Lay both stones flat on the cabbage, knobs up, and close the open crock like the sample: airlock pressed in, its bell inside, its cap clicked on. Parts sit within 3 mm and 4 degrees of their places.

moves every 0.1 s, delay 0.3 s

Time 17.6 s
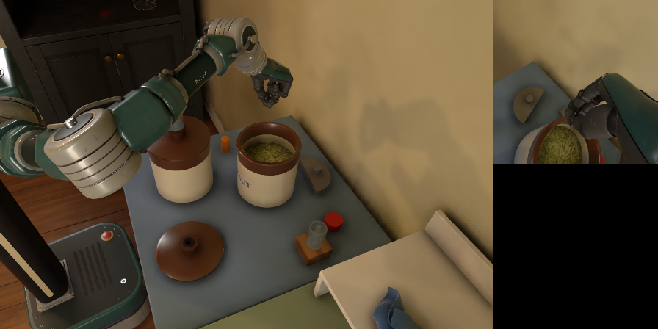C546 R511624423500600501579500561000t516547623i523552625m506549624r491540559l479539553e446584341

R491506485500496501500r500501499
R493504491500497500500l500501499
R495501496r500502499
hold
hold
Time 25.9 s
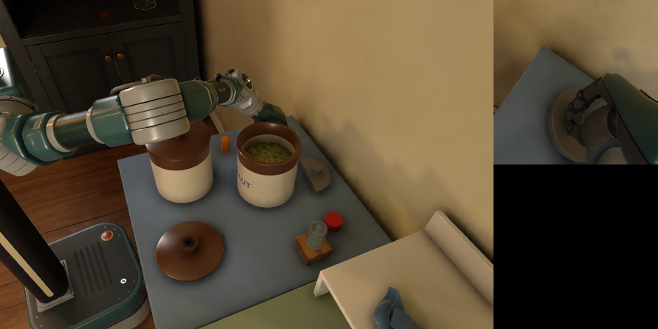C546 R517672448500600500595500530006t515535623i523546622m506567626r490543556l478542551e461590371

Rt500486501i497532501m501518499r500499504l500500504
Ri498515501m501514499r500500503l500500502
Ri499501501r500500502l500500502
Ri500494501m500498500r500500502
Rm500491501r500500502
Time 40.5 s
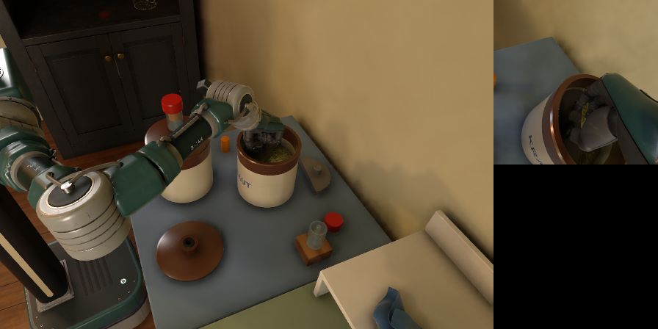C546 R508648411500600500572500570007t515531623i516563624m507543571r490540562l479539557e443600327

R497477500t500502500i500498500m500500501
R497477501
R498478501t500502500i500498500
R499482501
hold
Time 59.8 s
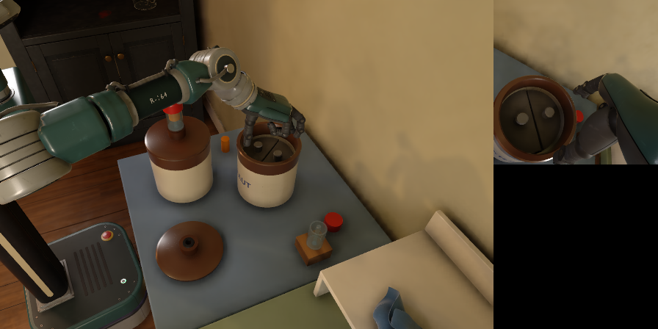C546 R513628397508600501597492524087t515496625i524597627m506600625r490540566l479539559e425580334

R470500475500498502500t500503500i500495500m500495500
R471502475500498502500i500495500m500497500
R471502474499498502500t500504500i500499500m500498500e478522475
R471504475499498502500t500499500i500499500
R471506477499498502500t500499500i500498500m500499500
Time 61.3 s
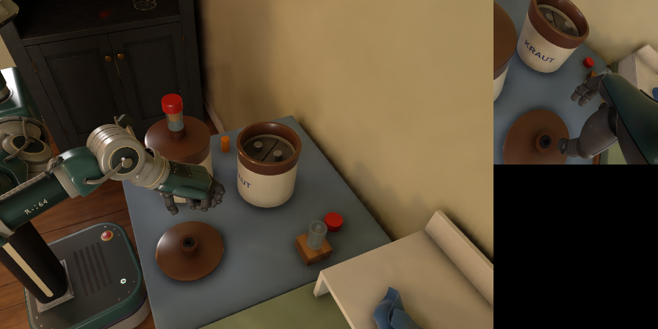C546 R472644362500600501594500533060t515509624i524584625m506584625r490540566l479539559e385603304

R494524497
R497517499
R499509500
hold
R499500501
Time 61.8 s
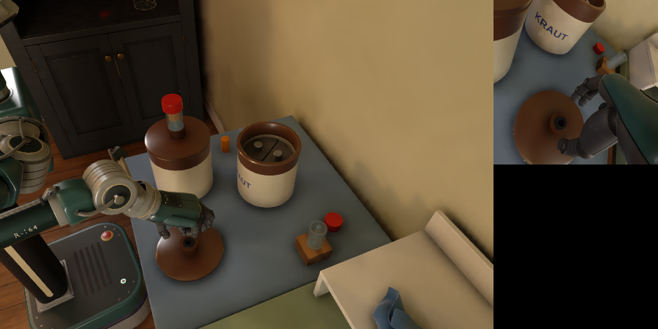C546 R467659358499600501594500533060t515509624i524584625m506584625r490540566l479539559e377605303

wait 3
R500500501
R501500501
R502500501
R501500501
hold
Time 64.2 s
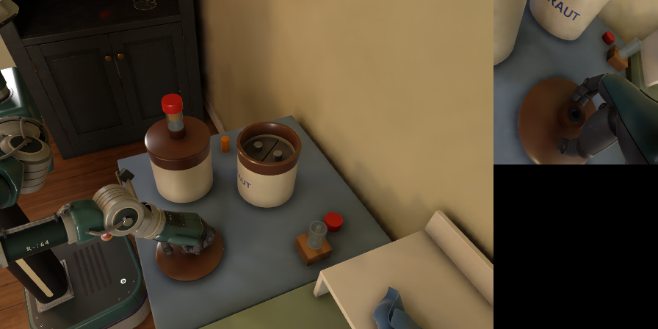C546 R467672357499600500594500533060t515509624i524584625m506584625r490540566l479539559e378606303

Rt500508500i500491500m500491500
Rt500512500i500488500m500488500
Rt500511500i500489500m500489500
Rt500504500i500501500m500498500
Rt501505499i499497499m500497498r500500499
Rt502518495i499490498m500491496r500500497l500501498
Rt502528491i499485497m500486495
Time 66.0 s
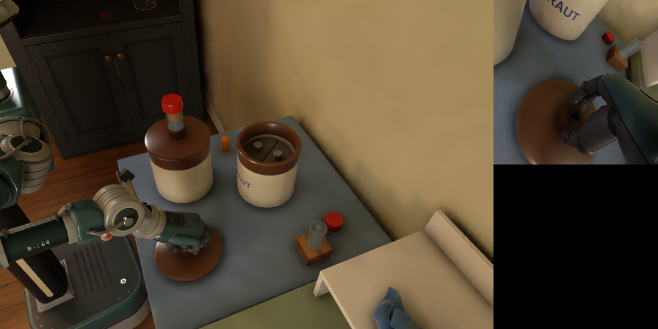C546 R468672357500600500594500533034t516523624i524572625m506571625r490540557l479541552e378606303

R499494502i499492498r500501499
R500492502t501516496r500502499
R500491501
R501491500
R501490501
R500492501t501517496i499491498
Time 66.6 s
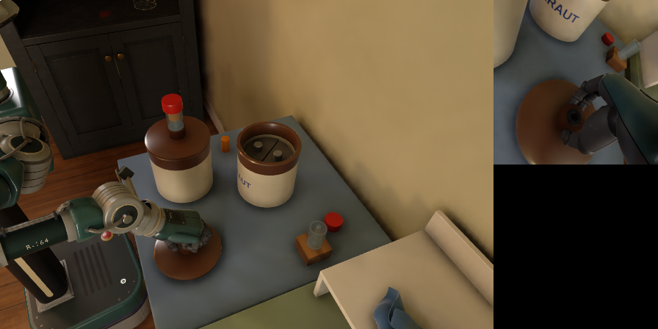C546 R467670357499600500594501533034t515522624i524571625m506571625r490542556l478542551e378605303

hold
Rm500491497
Rt502517496
R500497501
R500491501
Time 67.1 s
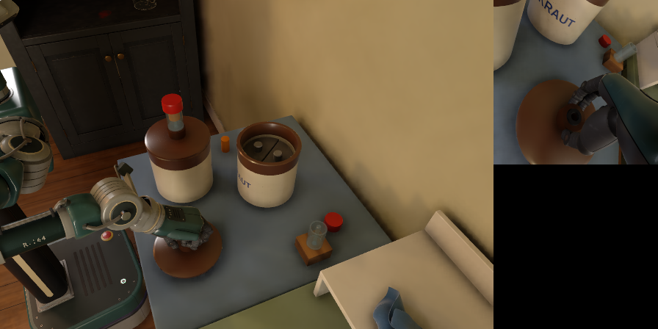C546 R468667357499600500594500533034t515522624i524571625m506571625r490543556l478542551e377605303

R500484501
R500474502
R500467502
R502465502
R504466502
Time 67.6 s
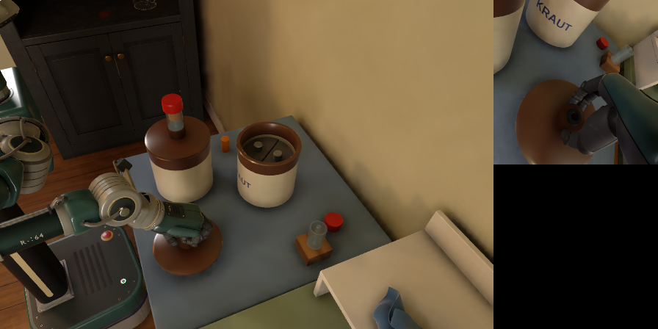C546 R468663357499600500594501533034t515522624i524571625m506571625r490543556l478542551e377605303

R506466503
R507466504
R508465505
R510466506
R514469508
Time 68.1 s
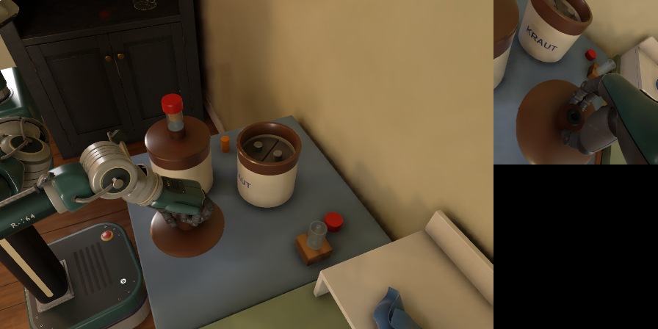C546 R470646358500600500594500533034t515522624i524571625m506571625r490543556l478542551e379604303

R517474511
R520480516
R521485521
R521489524
R520491526500500499500
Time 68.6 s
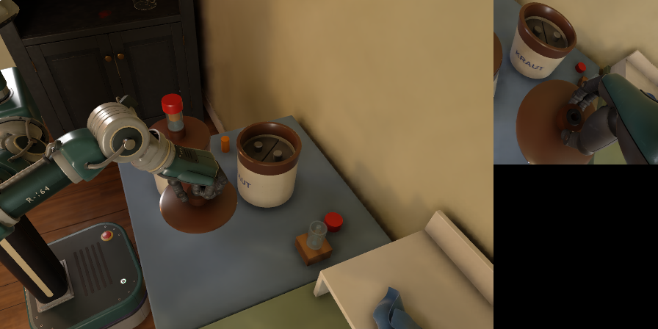C546 R477630362499600500594501533034t515522624i525571625m506571625r490543556l478542551e389601305

R520492527
R521491527
R521491527e522481519
R520492526
R520494527
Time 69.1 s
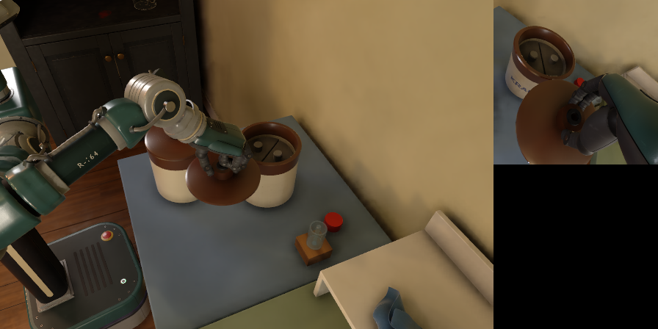C546 R489626375499600500594501533034t515522624i525571625m506571625r490543556l478542551e406596311

R520496528
R519498529
R518499529
R517500528
R517501526
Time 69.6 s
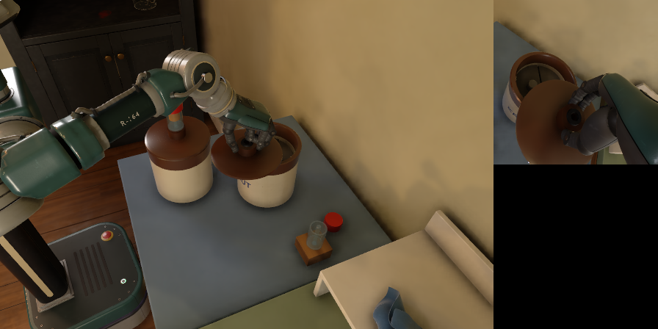C546 R501624390499600500594501533034t515522624i525571625m506571625r490543556l478542551e418585323

R515502524
R512502521
R508501516
R505499511
R502499505
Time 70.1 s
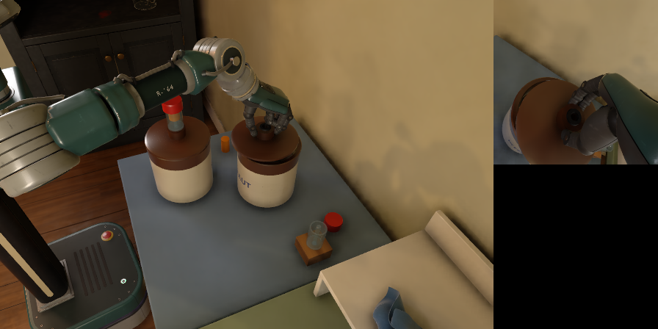C546 R511627404499600500594501533034t515522624i525571625m506571625r490543556l478542551e427579336

hold
Rt503516496i498491498m500492497
R498497501
R498498501
R498501501t501518496i498491498
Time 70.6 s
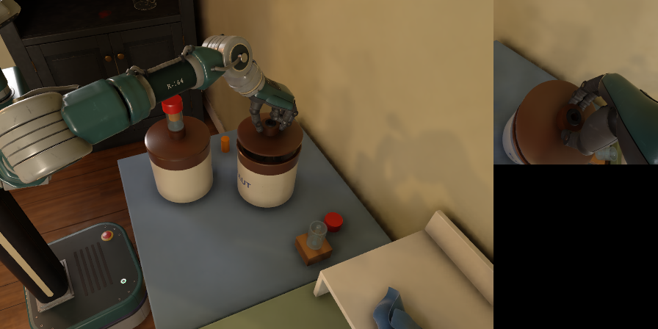C546 R513627407500600500594500533034t515522624i525571625m506571625r490543556l478542551e430578341

R498504500
R498505500
R498505500
hold
hold
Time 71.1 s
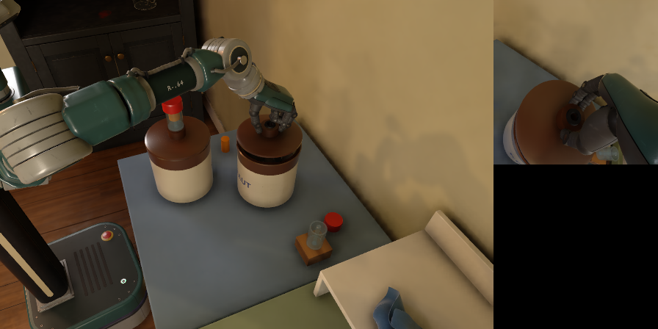C546 R513629407500600500594500533034t517522624i524571625m506570625r490543556l478542551e430578341

R498498500
Rt499517496
hold
R499498499501500500500
R498500499503500499500
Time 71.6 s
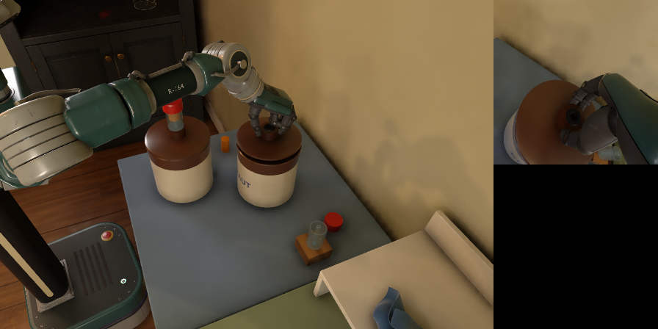C546 R513631407500600500594500533034t517522624i523571625m506570625r490543556l478542551e431578341

R498502499
R497503499
R498503500e500501501
R499503501
R499502501
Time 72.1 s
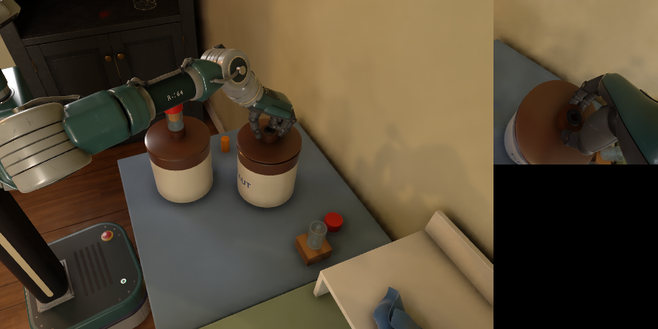C546 R513632407500600503594499533034t515522624i523571625m506571625r490543556l478542551e430580339

R499503500
R499504500
hold
R500504500t502518496m500491497
hold
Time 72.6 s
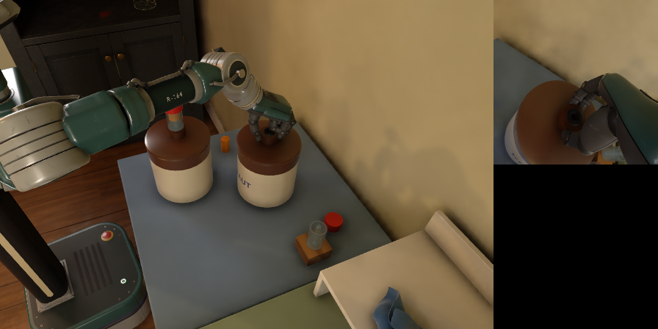C546 R513634407501600503594498533034t515522624i523571625m506571625r490543556l478542551e430580339

hold
Rt502520495i499491498
R499502501
R500501501
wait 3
R498503500t502515497i499493499m500493498
Rt501505499i500498499m500498499
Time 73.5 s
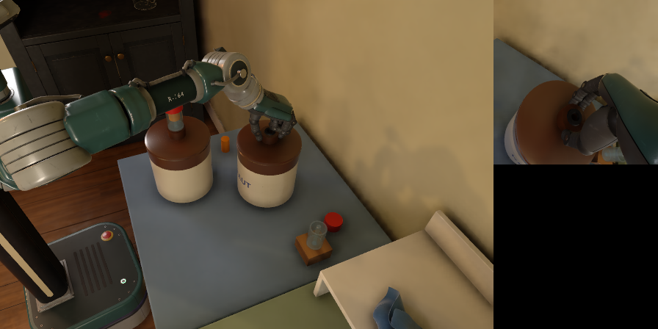C546 R513634407500600503594499533034t515522624i524571625m506570625r490543556l478542551e431580339

Rt500499500i500501500m500501500
Rt500499500i500501500m500501500
Rt500498500i500502500m500502500
Rt500498500i500502500m500502500
Rt500494500i500505500m500506500r500499501l500499501
Rt500491500i500509500m500509500r500499502l500500503
Rm500508500r500498506l500499503
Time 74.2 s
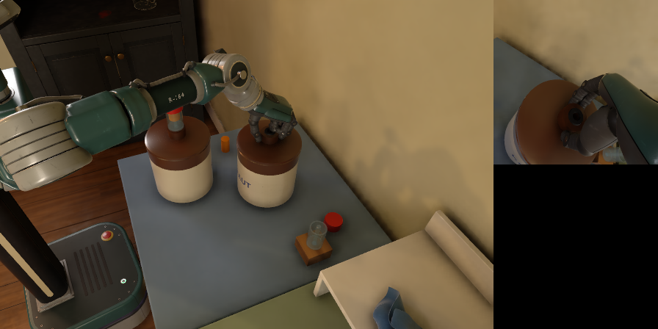C546 R513634407500600503594499533039t515520624i524573625m506573625r490543556l478542551e431580339

Rr500499504l501498506
Rr500497504
Rr500498503l500500503
Rr500499503l500500502
hold
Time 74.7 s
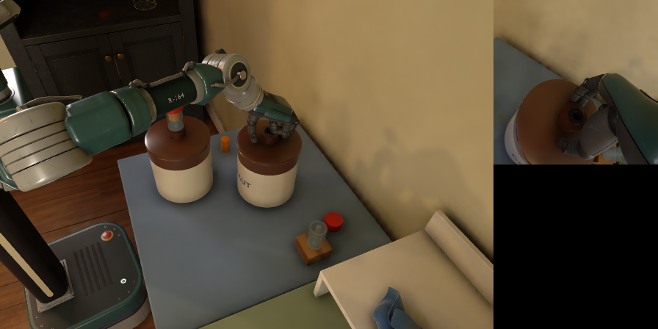C546 R513634407500600503594499533057t515511624i524582625m506583625r490541561l478539556e431580339

hold
Rr500501501
Rr500501501
Rr500501501
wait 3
R498499501
R497499501
hold
hold
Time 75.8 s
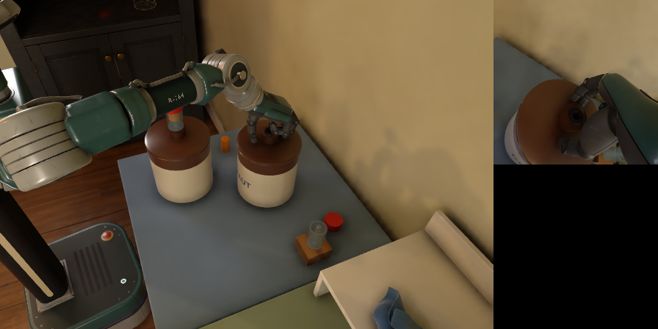C546 R513634407500600503594499533057t515510624i524582625m506583625r490540566l478539559e431580339

R499499500
hold
R499495500
R499489500499500500500
R501484496498500500500
R505482488498500500500
R509485479
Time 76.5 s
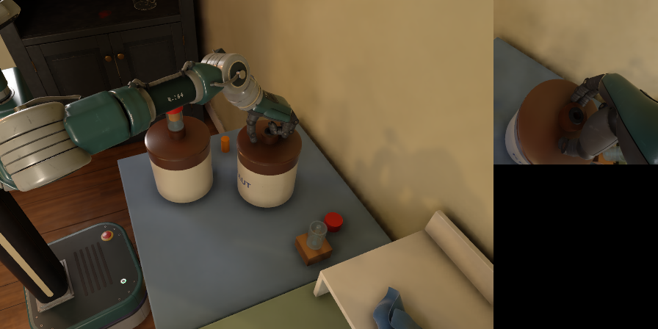C546 R513634407500600503594499533057t515510624i524582625m506583625r490540566l478539559e430580339

R511492471499500500500
R513498468
R515500468
R516500467
R515501466
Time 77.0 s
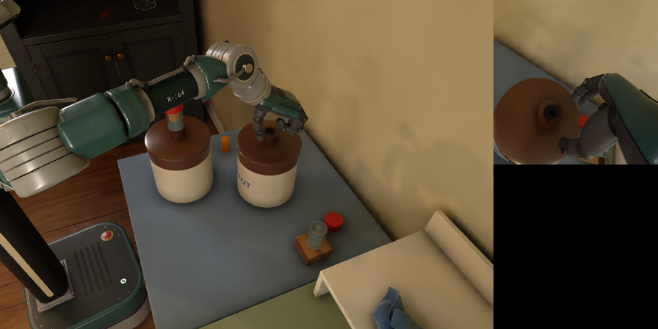C546 R517627399500600500594500533057t515510624i524582625m506583625r490540566l478539559e430581337

R514502466
R514504467
R514507468e505511495
R515510469
R514513471
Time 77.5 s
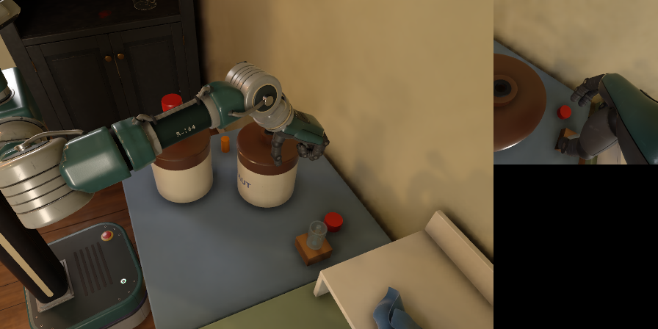C546 R526628380500600500594500533057t515510624i524582625m506583625r490540566l478539559e431589331

R514515474500500500500
R512519478
R509525483
R505528487
R502527492
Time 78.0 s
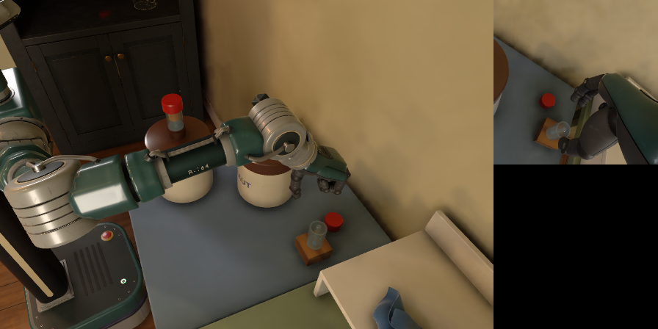C546 R534634364500600500594500533057t515510624i524582625m506583625r490540566l478539559e434595328

R499524496
R499518498
R499510500
R499504501
hold
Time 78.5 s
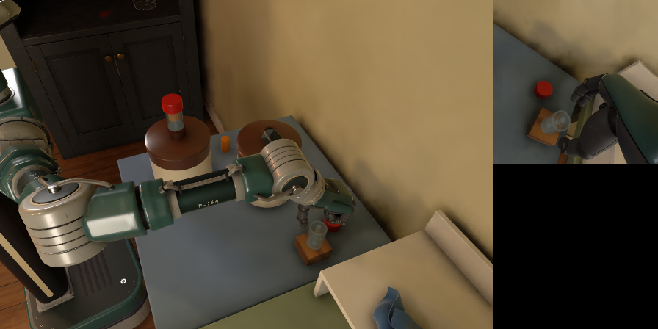C546 R537648358500600500594500533057t515510624i524582625m506583625r490540566l478539559e436602325

hold
hold
R499501502
R499504504
R499508504
R499512503
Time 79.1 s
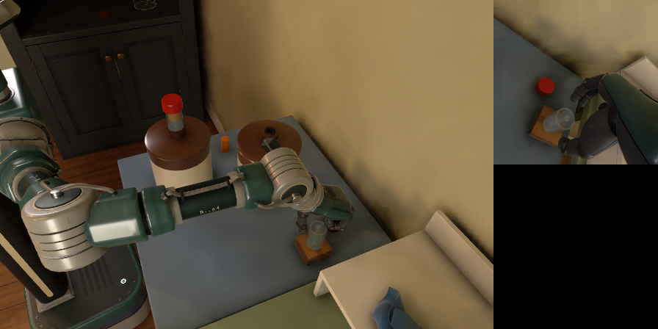C546 R537651358500600500594500533057t515510624i524582625m506583625r490540566l478539559e436604325

R499514502
R498514501
R498513500
R498512500
R498508500
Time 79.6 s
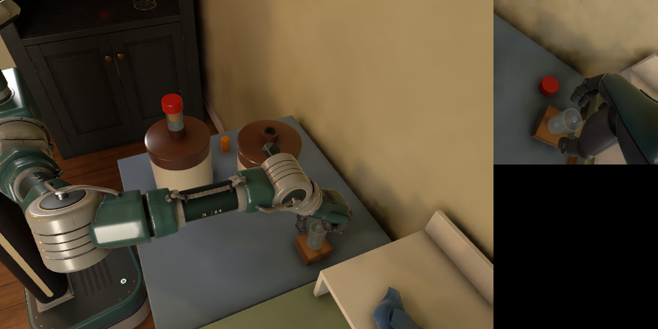C546 R538656359500600500594500533057t515510624i524582625m506583625r490540566l478539559e437605325

R497504501
R497501501
hold
hold
R499499500t500506500i500494500m500495500
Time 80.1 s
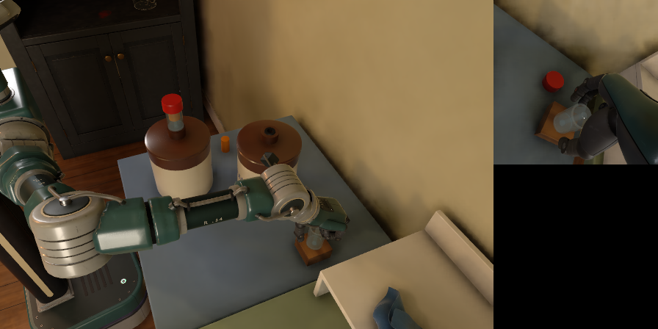C546 R538662359500600500594500533057t515510624i524582625m506583625r490540566l478539559e437607324

R499499499t500512500i500489500m500489500
Rt500512500i500488500m500488500
Rt500511500i500490500m500489500
Rt500503500i499499500m500499500
Rt501516496i499493498m500493497r500500498l500500499
Rt503531489i498485496m499486494r500500497l501500497
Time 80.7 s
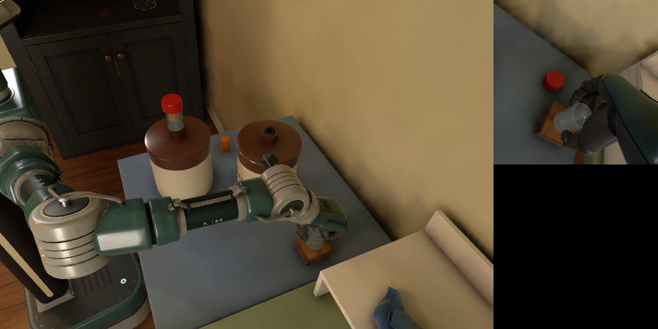C546 R538662359500600500594500533034t515522624i524571625m506571625r490540566l478539559e437607324

Rt504538484i498480494m499481492r500500497
Rt504536485r500500497l501501497
Rt504536484i497479493m500479492r500500497
Rt504534486i497481494m500480493r500500497l500500498
Rt503531488i497483495m500482494r500500497l500500498
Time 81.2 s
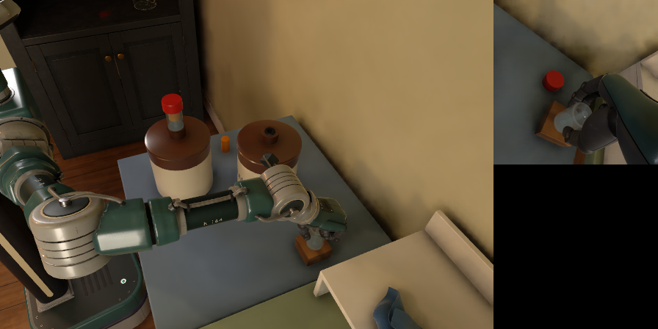C546 R538662359500600500594500533028t515526623i524568625m506570624r490540563l479539556e437607324

Rt503527491i498485496m499485495l500500498
Rt502523493i498488497m499487496r500501498l500501498
Rt502518495i499490498m499490497r500501498l500501498
R498497500t502515496i499492498m500491497
R498494500t501514496r499501499l500501499
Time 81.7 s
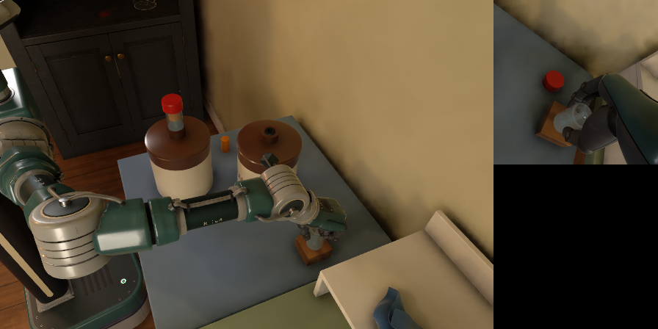C546 R538662359500600500594500533028t515526624i524568625m506570625r490540559l479540553e437607324

R498490500t501515496
R498488501t501519495i498490498m500489497r500502499
R497488501t502523493i498489497m500488496
R497488501t502524493i498488497m499487496
R498488501
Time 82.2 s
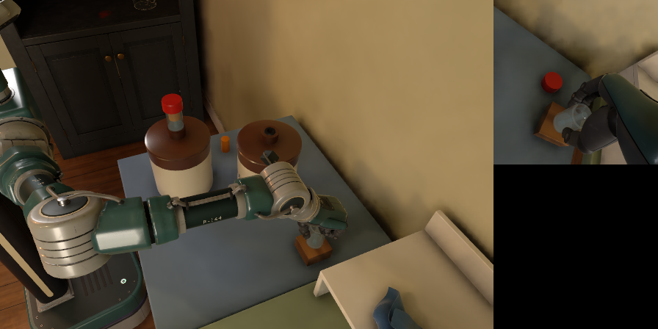C546 R538659359500600500594500533029t515525624i524568625m506569625r490542556l478542551e437607324

R498488500t502523493i499489497m500488496
R498488500
R499488500t502521494i499490497m500489496
R500489501
R499491501t502520494
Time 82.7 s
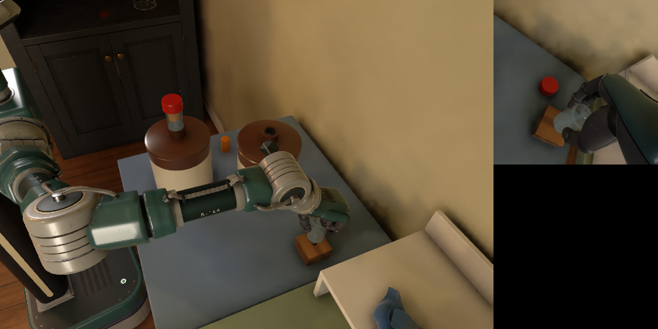C546 R537654359500600500594500533029t515525624i524568625m506569625r490543556l478542551e436605324

R499494500m500490496
R499495500
Rt502521494
hold
hold
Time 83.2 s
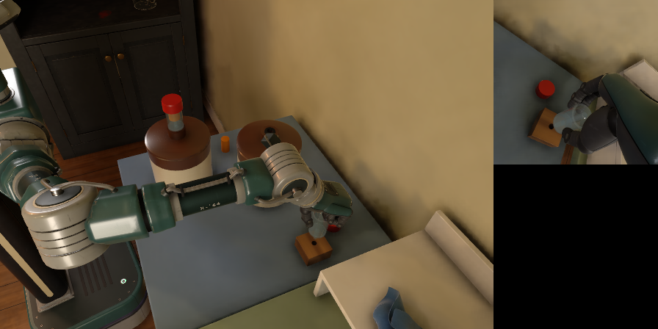C546 R538649359500600500594500533029t515524624i524567625m506569625r490543556l478542551e436603325

R498491501
R497482502
R495473505e499487506
R494468507
R493465510
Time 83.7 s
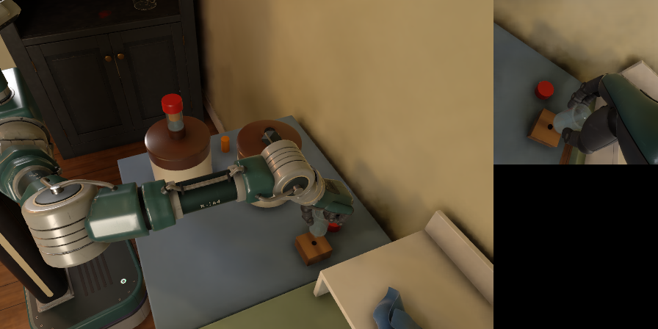C546 R538647359500600500594500533029t515524624i524567625m506569625r490543556l478542551e436603326

R492466512
R491467516
R489469519
R487473521
R486476523
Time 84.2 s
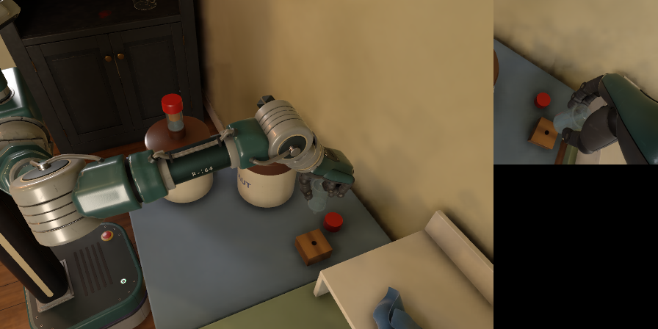C546 R535630364500600500594500533029t515524624i524567625m506569625r490543556l478542551e435595329

R485478527
R484480530
R483483531
R483485532
R483488533
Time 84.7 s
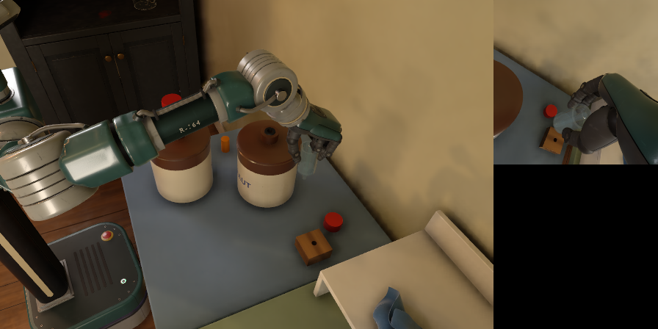C546 R528617376500600500594500533029t515524624i524567625m506569625r490543556l478542551e433587333

R483490534
R483493533e495486512
R482495531
R483499528
R487503524e502498505
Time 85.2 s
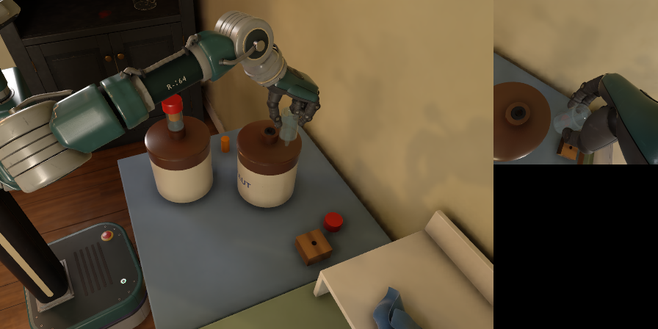C546 R520611394500600500594500533029t515524624i524567625m506569625r490543556l478542551e430579339

R491505518
R493504512t502522493m499489496e505504500
R495501507
hold
hold
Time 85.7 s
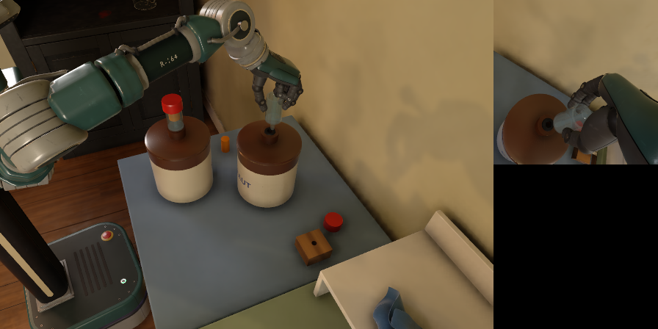C546 R514612406500600500594500533029t515524624i524567625m506569625r490543556l478542551e429575343

R498501503t502523493i498489497m500488496
R498502504
R498503503
R497503501
hold
hold
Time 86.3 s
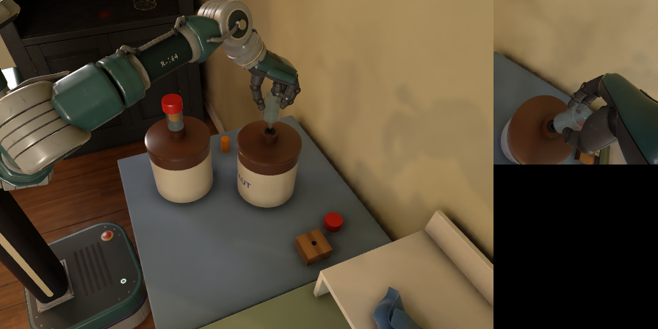C546 R513613408500600500594500533028t515525624i524567625m506569625r490543556l478542551e430576344

hold
R499500500
R500501500
R500502500
R499502499
R498503500
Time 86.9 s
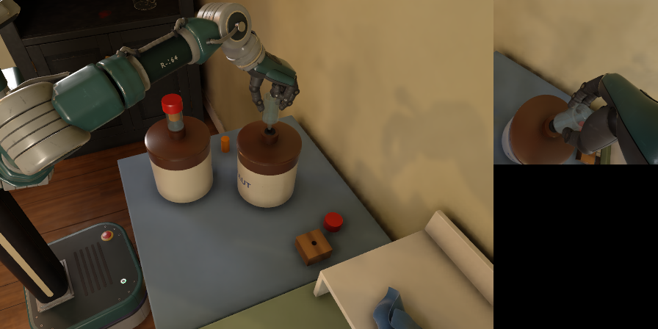C546 R513614408500600500594500533028t515525624i524567625m506569625r490543556l478542551e430576343

R499504500t502522494i499490497
R499505501
R499506501
R498505501
R499505500
